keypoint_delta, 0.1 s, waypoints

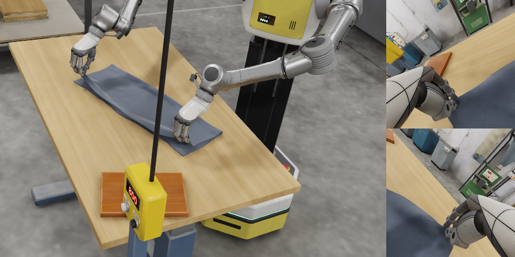R -293 1086 1770, -6 100 -7, -65 -9 -75, 0, tips 19 50 131, 26 63 136, 5 59 134, -11 55 131. L 102 1084 1419, -1 100 -1, 65 2 76, 0, tips 18 -47 132, 25 -62 136, 6 -59 135, -11 -54 131. Camera 1143, 8 59 80, 99 -13 0

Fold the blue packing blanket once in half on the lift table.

R502493502501500501501500501t504532480i494474487m500487494r500500500 L502493502502500500502500500t505463478i495529486m499512494r500500500
